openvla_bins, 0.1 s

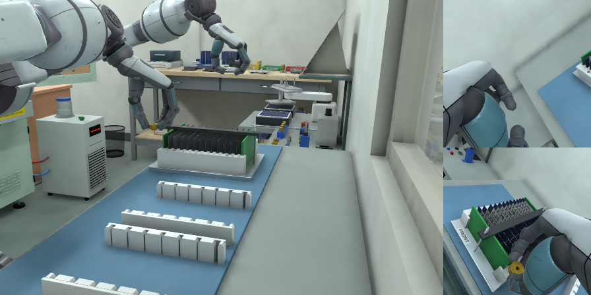R -173 -64 1006, -3 96 27, 97 -4 25, 18, tips 22 39 153, 34 77 154, 9 78 154. L 27 -242 1326, -2 96 27, -94 -11 32, 16, tips 24 -33 134, 26 -84 135, 9 -54 93. Base. Camera 351, 2 -96 -27

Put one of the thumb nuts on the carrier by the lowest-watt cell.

132 120 143 128 128 128 6 128 128 128 128 128 128 128 128 128 128 128 128 128 128 128 33 128 128 128 128 128 128 128 128 128 128 128 128
